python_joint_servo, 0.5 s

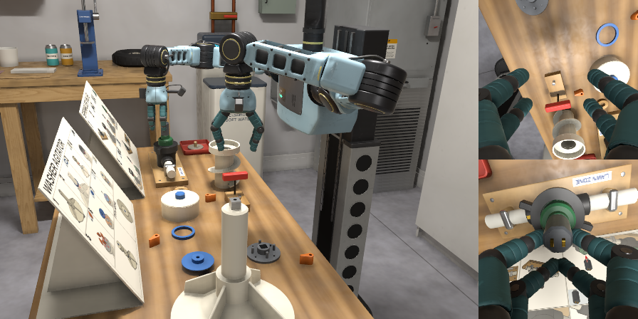R joints 92 32 -84 87 -89 97 155, 515 -122 153, 0 0 -100, 17 99 0, 20, tips 18 -18 130, 19 18 130, -19 5 130, -19 -5 130. L joints 144 75 -125 123 -69 98 31, 371 300 229, 0 -1 -100, 97 -25 0, 59, tips 19 38 131, 19 -38 131, -19 -38 131, -19 38 131. Torso joints 620. Base. Camera 636 1230 568, -26 -89 -37, -96 27 2
right.servo_j([1.605, 0.550, -1.473, 1.520, -1.552, 1.687, 2.712])
right.gripper.move(0.020)
right.move_thumb(0.018, -0.018, 0.130)
right.move_index(0.019, 0.018, 0.130)
right.move_middle(-0.019, 0.005, 0.130)
right.move_ring(-0.019, -0.005, 0.130)
left.servo_j([2.522, 1.307, -2.175, 2.144, -1.207, 1.718, 0.537])
left.gripper.move(0.059)
left.move_thumb(0.019, 0.038, 0.131)
left.move_index(0.019, -0.038, 0.131)
left.move_middle(-0.019, -0.038, 0.131)
left.move_ring(-0.019, 0.038, 0.131)
torso.move(0.620)
base.move(0.000, 0.000, 0.000)

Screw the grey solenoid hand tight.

right.servo_j([1.605, 0.550, -1.473, 1.520, -1.550, 1.689, 2.714])
right.gripper.move(0.028)
right.move_thumb(0.018, -0.023, 0.130)
right.move_index(0.019, 0.023, 0.131)
right.move_middle(-0.019, 0.010, 0.130)
right.move_ring(-0.019, -0.009, 0.130)
left.servo_j([2.521, 1.306, -2.175, 2.143, -1.206, 1.718, 0.536])
left.gripper.move(0.060)
left.move_thumb(0.019, 0.037, 0.131)
left.move_index(0.019, -0.037, 0.131)
left.move_middle(-0.019, -0.037, 0.131)
left.move_ring(-0.019, 0.037, 0.131)
